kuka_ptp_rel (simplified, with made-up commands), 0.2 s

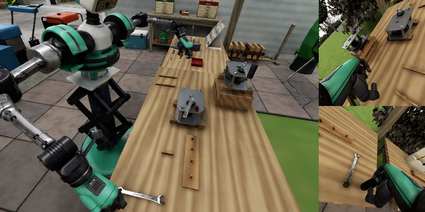R joints 67 84 -68 77 93 -46 -8, 521 -567 922, 0 0 -100, 100 -3 0, 13, tips 18 27 107, 17 65 108, 7 45 62, -10 42 56, -22 42 51. L joints 77 97 -65 118 94 -57 1, 445 375 1023, 0 0 -100, -94 34 0, 21, tips 17 -22 107, 17 -72 108, 6 -44 74, -10 -40 66, -22 -39 59. Torso joints 259. Base. Camera 707 -695 1447, -29 73 -62, 91 41 5

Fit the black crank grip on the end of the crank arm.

R: PTP_REL {A1 0.67, A2 0.19, A3 0.53, A4 2.12, A5 -1.99, A6 -1.13, A7 2.75}
R: GRIP(0.0)
L: GRIP(20.7)
